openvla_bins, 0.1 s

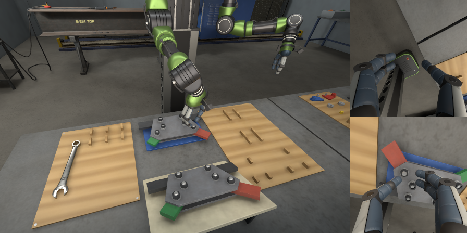R 75 18 699, -7 79 62, -80 33 -50, 29, tips 0 -23 145, 12 23 146, -12 22 147. L 588 -272 955, -4 77 64, -30 60 -74, 55, tips 0 37 146, 12 -35 146, -12 -36 146. Base. Camera 537, 4 -77 -63

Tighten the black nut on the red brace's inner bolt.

127 128 128 128 106 111 58 128 128 128 128 128 128 128 128 128 128 128 128 128 128 128 112 128 128 128 128 128 128 128 128 128 128 128 128
